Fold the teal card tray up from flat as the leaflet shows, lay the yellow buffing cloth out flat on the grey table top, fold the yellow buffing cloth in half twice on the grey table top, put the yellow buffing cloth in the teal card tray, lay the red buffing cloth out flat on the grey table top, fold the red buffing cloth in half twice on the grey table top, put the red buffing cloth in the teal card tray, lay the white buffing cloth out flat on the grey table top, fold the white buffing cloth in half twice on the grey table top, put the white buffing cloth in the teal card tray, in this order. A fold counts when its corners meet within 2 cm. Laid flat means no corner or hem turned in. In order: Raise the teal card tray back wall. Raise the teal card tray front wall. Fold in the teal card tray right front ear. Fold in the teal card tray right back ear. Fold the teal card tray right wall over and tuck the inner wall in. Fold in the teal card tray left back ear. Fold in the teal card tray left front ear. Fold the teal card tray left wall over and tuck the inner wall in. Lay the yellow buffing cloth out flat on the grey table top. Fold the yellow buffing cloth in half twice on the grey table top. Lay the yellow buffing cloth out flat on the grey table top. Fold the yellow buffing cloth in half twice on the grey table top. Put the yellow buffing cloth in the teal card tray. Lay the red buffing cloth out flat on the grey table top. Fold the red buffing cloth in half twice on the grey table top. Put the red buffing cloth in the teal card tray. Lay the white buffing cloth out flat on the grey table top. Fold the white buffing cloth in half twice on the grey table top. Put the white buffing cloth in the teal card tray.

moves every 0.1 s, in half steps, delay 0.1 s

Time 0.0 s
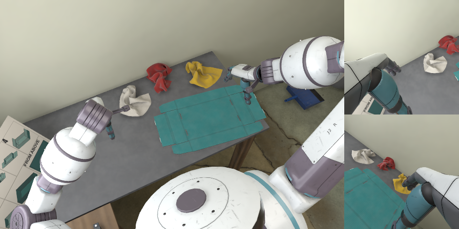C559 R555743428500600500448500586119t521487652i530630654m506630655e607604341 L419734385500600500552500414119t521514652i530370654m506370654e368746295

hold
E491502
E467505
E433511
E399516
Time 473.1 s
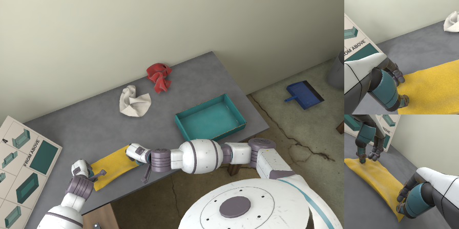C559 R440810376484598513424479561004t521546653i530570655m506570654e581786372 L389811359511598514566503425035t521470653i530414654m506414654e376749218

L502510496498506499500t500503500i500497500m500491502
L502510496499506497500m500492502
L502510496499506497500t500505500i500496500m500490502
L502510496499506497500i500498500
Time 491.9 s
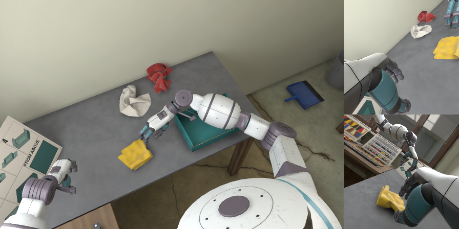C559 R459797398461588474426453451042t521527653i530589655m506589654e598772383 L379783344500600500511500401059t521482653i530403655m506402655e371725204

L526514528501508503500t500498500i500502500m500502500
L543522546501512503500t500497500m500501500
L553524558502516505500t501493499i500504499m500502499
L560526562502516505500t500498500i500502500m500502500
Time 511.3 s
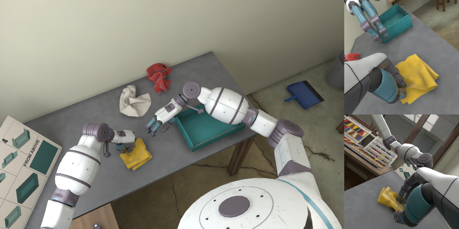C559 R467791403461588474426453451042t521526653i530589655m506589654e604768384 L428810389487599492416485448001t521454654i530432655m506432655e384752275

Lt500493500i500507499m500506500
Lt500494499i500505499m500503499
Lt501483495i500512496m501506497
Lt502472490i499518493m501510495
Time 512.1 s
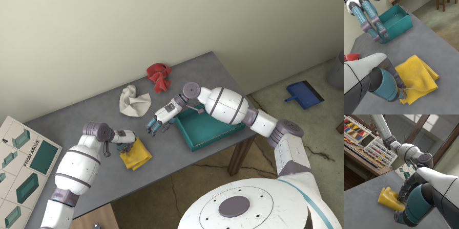C559 R467791403461588474426453451042t521527653i530589655m506589654e604768384 L428810389487599492416485448000t519456655i525438654m506437655e384752275

Lt506465487
hold
L498500499
L495490497501496498500
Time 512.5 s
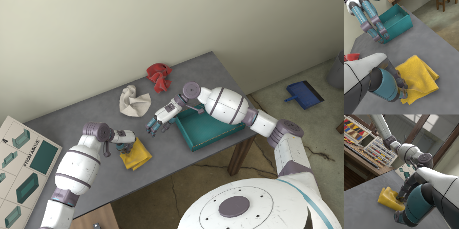C559 R467791403461588474426453451042t521526653i530589655m506589654e604768384 L428810389487599492416485448000t522456655i532439654m506440654e384752275

L490476497503490495500
L486462497507486492500
L486454497507482490500
L487452495507482490500
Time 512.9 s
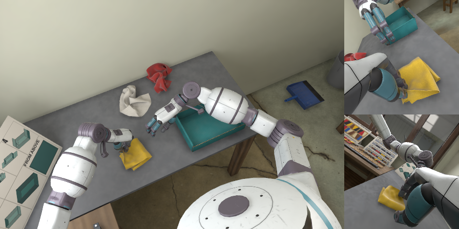C559 R467791403461588474426453451042t521526653i530589655m506589654e604768384 L426804388491599494420490441000t521456655i532440654m506440654e382751271

L487452495507482490500
L488452493507482492500
L488458493507484492500e486484472
L491468495504488493500
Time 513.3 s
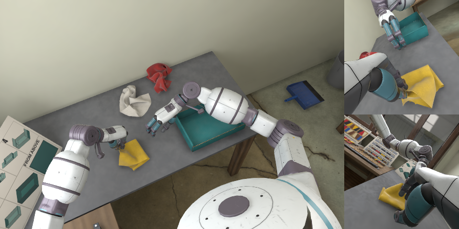C559 R467791403461588474426453451042t521527653i530589655m506589654e604768384 L423794387498600499428498431000t521456655i532440654m506440654e379749265

L492480498503492495500
L498492499
hold
hold
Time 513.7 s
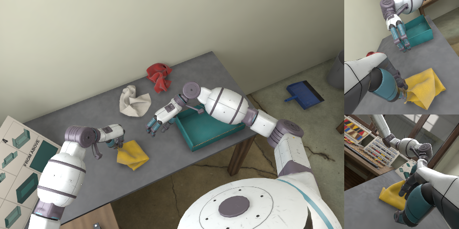C559 R467791403461588474426453451042t521526653i530589655m506589654e604768384 L422790387501600500431501428000t520456655i532440654m506440654e378748261

hold
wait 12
L498484499503494499500
L496466498504488497500
L494444499506482497500
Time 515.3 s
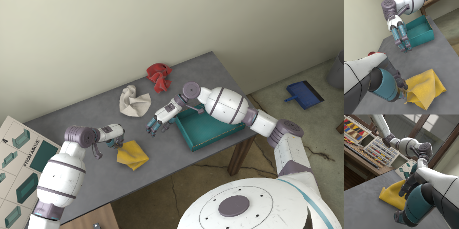C559 R467791403461588474426453451042t521526653i530589655m506589654e604768384 L422788387502600501433502426000t520456655i532440654m506440654e377747261

L495430502506478497500
L494422503507474495500
L495422504509474496500
L494422503509474496500e486472483
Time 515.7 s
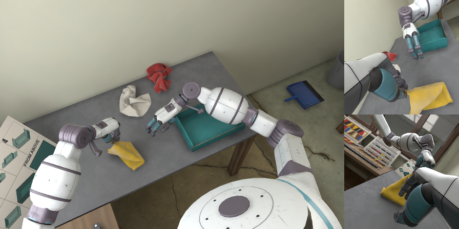C559 R467791403461588474426453451042t521526653i530589655m506589654e604768384 L421774387504600506447508416000t520456655i532440654m506440654e375744257

L493420501509474496500
L489422499509474496500
L489422499511474497500
L486424497511474497500
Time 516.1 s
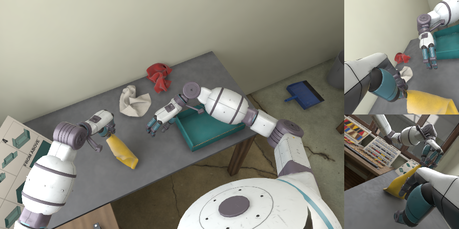C559 R467791403461588474426453451042t521526653i530589655m506589654e604768384 L419757388505599514464515408000t520456655i532441654m506440654e372738254

L484426496511474497500
L481426497511472497500e490474485
L483424498512472500500
L483424498512472499500
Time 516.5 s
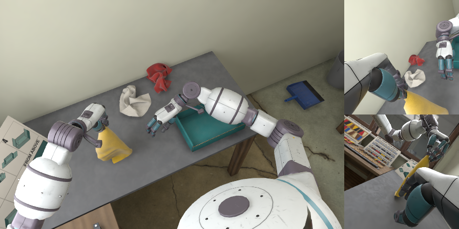C559 R467791403461588474426453451042t521526653i530589655m506589654e604768384 L416741388503597523483523404000t520456655i532441654m506440654e370734251

L487426500510474499500
L489440499508478498500
L492458498507484499500
L494478499
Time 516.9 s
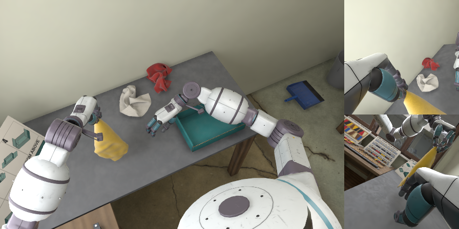C559 R467791403461588474426453451042t521526653i530589655m506589654e604768384 L413727388500595530500530405000t520456655i532441654m506440654e369729251

hold
hold
hold
hold
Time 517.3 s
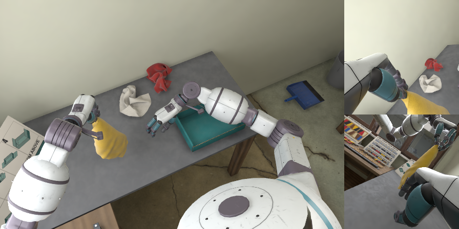C559 R467791403461588474426453451042t521526653i530589655m506589654e604768384 L412725388499595531502531405000t520456655i532441654m506440654e369729251

hold
hold
hold
hold
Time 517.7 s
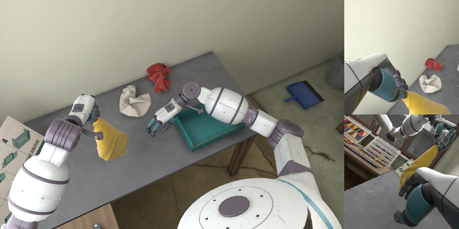C559 R467791403461588474426453451042t521526653i530589655m506589654e604768384 L412725388499595531502531405000t520456655i532441654m506440654e369729251

hold
hold
hold
hold
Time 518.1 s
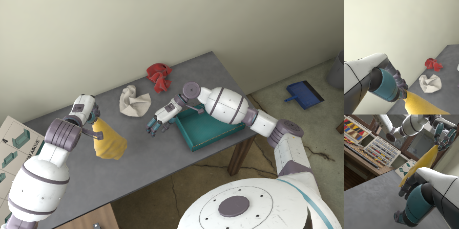C559 R467791403461588474426453451042t521527653i530589655m506589654e604768384 L412725388499595531502531405000t520456655i532441654m506440654e369729251

hold
hold
hold
hold
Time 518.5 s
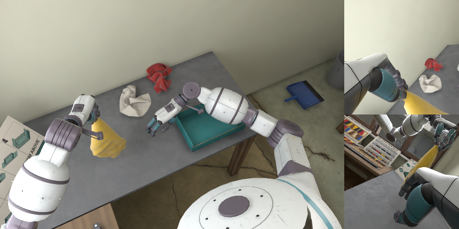C559 R467791403461588474426453451042t521527653i530589655m506589654e604768384 L412725388499595531502531405000t520456655i532441654m506440654e369729251

hold
hold
hold
hold
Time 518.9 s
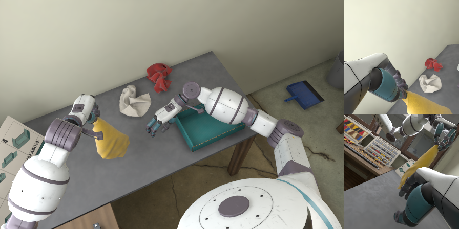C559 R467791403461588474426453451042t521526653i530589655m506589654e604768384 L412725388499595531502531405000t520456655i532441654m506440654e369729251

hold
hold
hold
hold
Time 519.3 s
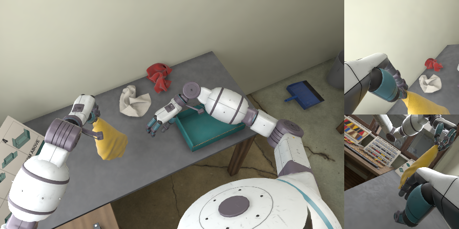C559 R467791403461588474426453451042t521526653i530589655m506589654e604768384 L412725388499595531502531405000t520456655i532441654m506440654e369729251

hold
hold
hold
hold
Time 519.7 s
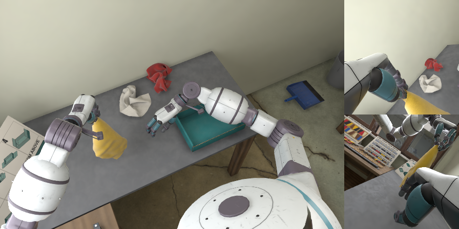C559 R467791403461588474426453451042t521526653i530589655m506589654e604768384 L412725388499595531502531405000t520456655i532441654m506440654e369729251

hold
hold
hold
hold
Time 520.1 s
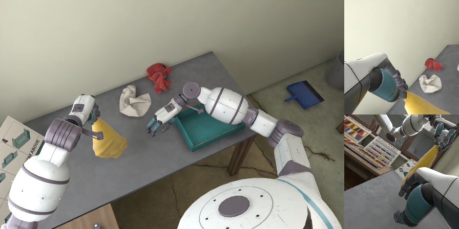C559 R467791403461588474426453451042t521526653i530589655m506589654e604768384 L412725388499595531502531405000t520456655i532441654m506440654e369729251

hold
hold
hold
hold
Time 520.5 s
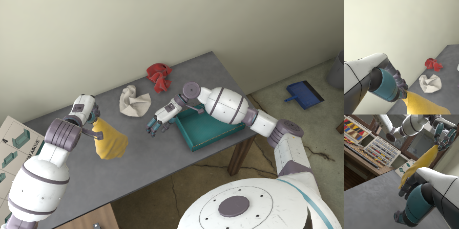C559 R467791403461588474426453451042t521526653i530589655m506589654e604768384 L412725388499595531502531405000t520456655i532441654m506440654e369729251

hold
hold
hold
hold
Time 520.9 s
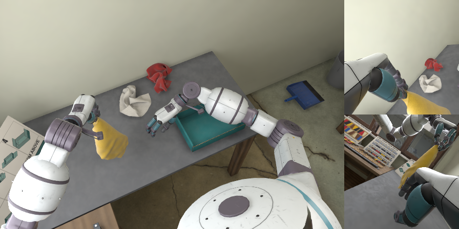C559 R467791403461588474426453451042t521526653i530589655m506589654e604768384 L412725388499595531502531405000t520456655i532441654m506440654e369729251

hold
hold
hold
hold
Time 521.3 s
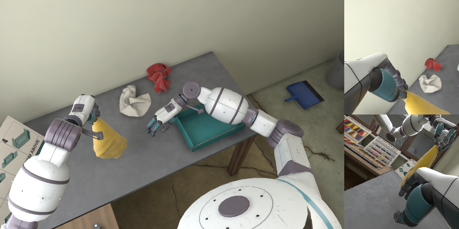C559 R467791403461588474426453451042t521526653i530589655m506589654e604768384 L412725388499595531502531405000t520456655i532441654m506440654e369729251

hold
hold
hold
hold
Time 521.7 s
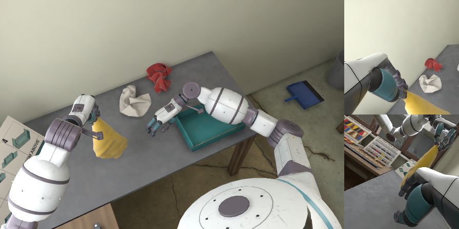C559 R467791403461588474426453451042t521526653i530589655m506589654e604768384 L412725388499595531502531405000t520456655i532441654m506440654e369729251

hold
hold
hold
hold
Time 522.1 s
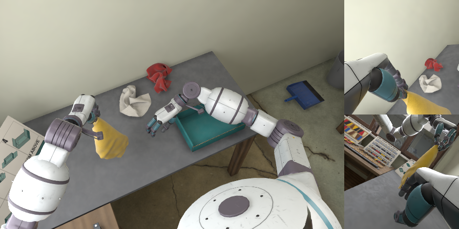C559 R467791403461588474426453451042t521526653i530589655m506589654e604768384 L412725388499595531502531405000t520456655i532441654m506440654e369729251

hold
hold
hold
hold
